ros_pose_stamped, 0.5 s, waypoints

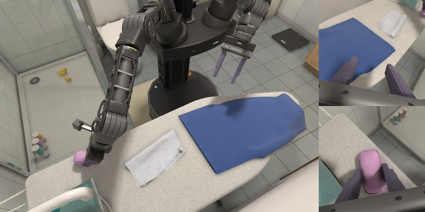R 496 -720 921, -20 -49 -85, -87 48 -7, 45. L 480 -144 1017, 39 -63 -67, -85 -53 1, 60. Camera 855 -582 1625, -51 22 -83, 45 89 -4
right_pose: {position: {x: 0.4964, y: -0.7202, z: 0.9214}, orientation: {x: 0.481, y: -0.833, z: 0.166, w: 0.218}}
right_gripper: {position: 0.0445}
left_pose: {position: {x: 0.4798, y: -0.1436, z: 1.0175}, orientation: {x: 0.800, y: -0.441, z: 0.355, w: 0.199}}
left_gripper: {position: 0.0601}

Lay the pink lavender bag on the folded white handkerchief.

right_pose: {position: {x: 0.5019, y: -0.7091, z: 0.9486}, orientation: {x: 0.480, y: -0.832, z: 0.170, w: 0.220}}
right_gripper: {position: 0.0416}
left_pose: {position: {x: 0.4797, y: -0.1433, z: 1.0174}, orientation: {x: 0.800, y: -0.441, z: 0.355, w: 0.199}}
